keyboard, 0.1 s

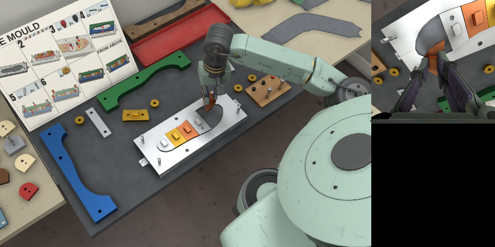R 94 936 642, 0 100 1, -98 0 -19, 16. Base. Camera 1038, 1 87 50, 100 -2 0

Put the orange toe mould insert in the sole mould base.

> d5 f4 s3 q6 x9
